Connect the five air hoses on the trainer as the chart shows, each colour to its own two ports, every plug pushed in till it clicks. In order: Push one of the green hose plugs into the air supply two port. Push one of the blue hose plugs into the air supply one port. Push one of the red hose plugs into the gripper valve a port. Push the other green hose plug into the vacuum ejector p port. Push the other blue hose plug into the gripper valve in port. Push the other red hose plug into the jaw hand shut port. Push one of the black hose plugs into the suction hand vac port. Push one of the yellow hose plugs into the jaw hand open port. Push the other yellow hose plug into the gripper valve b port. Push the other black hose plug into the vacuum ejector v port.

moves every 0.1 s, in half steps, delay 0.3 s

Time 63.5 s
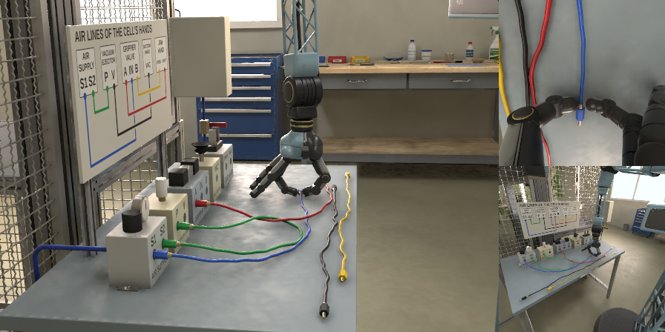C514 R531623658497600500400497503009t500482658i530622659m500515660r470624657e540438669

Rt500504500m500495500
Rt500500499m500499499
Rt500503498i500501499m500494497r500498502
R500498500t500504497i500500499r500496503
R500480500t500504498i500499500m500494497r500496504
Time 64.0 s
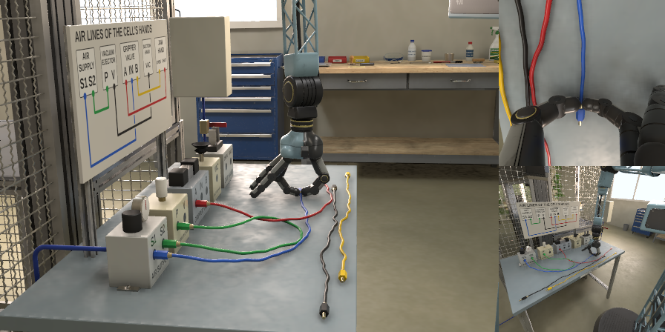C514 R531623658497600500400497503001t500486659i530622659m500510661r470624657e540438669

R499460497500498500500m500494497r500495504
R488438483499486502500i500502498m500493496r500496504
R478428467499470502500t500505497i500503497m500492496r500495504
R463422449498450504500
R453424435496438503500i500503497m500491495r500499501
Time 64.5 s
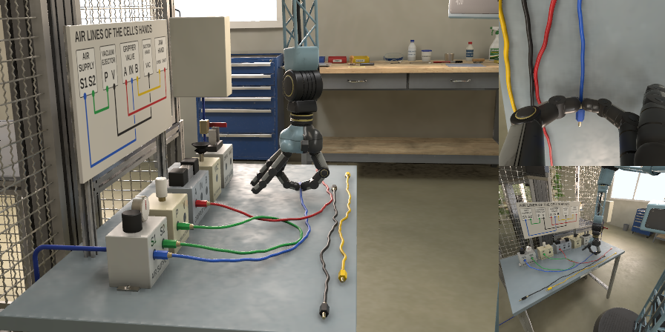C514 R531616657497600500400497500000t500486658i530616664m500509660r470619662e540431667

R447436430495432502500t500506497i500504497r500498501
R445450429495430502500i500504497m500490494
R446470427495430502500t500507496m500489494r500499500
R445486429495430502500m500488493r500498501
R448504428495430502500e484516446
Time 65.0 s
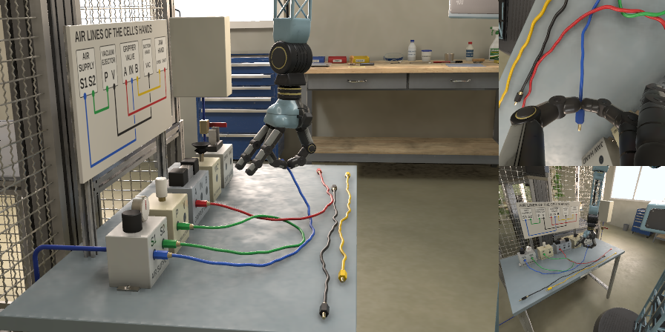C514 R519599642496600494414493449000t500486658i530616664m500509660r470614665e540415648

R445512429493430501500t500509495i500499501m500487492r500497503e481526451
R445518429494432499500e481536457
R443522435494434499500m500485491r500497502e480542464
R442534445494444499500t500510494i500499501m500484490r500499500e477556469
R438542459496456500500e478562476
